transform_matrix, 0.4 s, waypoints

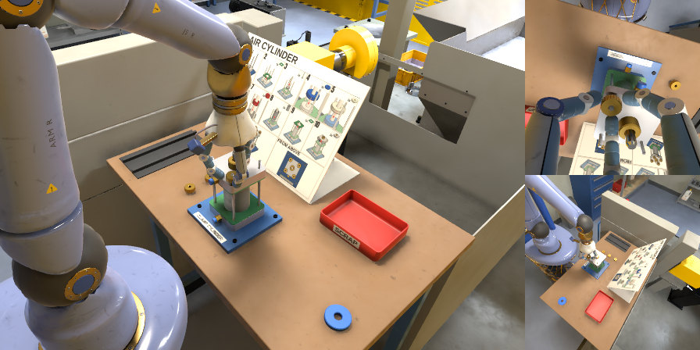R 394 31 163, 0 0 -100, 37 93 0, 30, tips 0 -24 146, 20 11 145, -21 11 145. Base. Camera 1 -407 646, 57 52 -64, 69 -72 3
matrix: -0.929 0.371 -0.002 0.394 0.371 0.929 -0.001 0.031 0.001 -0.001 -1.000 0.163; gripper: 0.030; thumb: 0.000 -0.024 0.146; index: 0.020 0.011 0.145; middle: -0.021 0.011 0.145
base: 0.000 0.000 0.000

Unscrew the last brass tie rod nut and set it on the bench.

matrix: -0.487 0.873 -0.002 0.394 0.873 0.487 0.000 0.032 0.001 -0.002 -1.000 0.163; gripper: 0.035; thumb: 0.000 -0.026 0.147; index: 0.022 0.013 0.146; middle: -0.022 0.012 0.146
